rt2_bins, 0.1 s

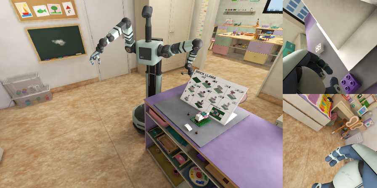R 522 -302 333, 0 0 -100, 50 -87 0, 47, tips 13 9 104, 20 69 105, 5 69 105, -8 34 55. L 83 517 75, 0 0 -100, -40 -92 0, 3, tips 15 -28 90, 15 -51 92, 6 -36 63, -8 -34 55. Base. Camera 1346 641 752, -73 -42 -55, -48 88 -3

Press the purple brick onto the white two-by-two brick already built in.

0 128 128 128 128 128 128 105 128 128 128 128 128 128 128 128 128 128 128 128 128 128 126 128 128 128 247 128 128 128 128 128 128 128 128 128 128 128 128 128 128 128
